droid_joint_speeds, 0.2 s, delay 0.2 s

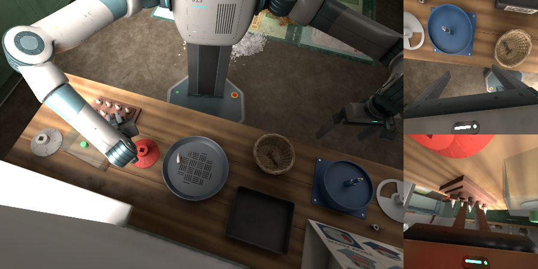R joints 104 35 -131 96 -59 109 -158, 440 -357 59, -72 -41 -55, 49 -87 0, 21. L joints 72 65 -49 110 91 -115 43, 521 433 158, 0 0 -100, 0 -100 0, 128. Torso joints 606. Base. Camera 847 -25 851, -40 1 -91, -4 100 2

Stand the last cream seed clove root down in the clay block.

[0.23, 0.10, 0.21, 0.21, -0.03, -0.39, 0.27, 0.83, -0.02, 0.00, -0.01, 0.00, -0.01, 0.02, -0.01, 0.00, 0.008, 0.000, 0.000, 0.00]
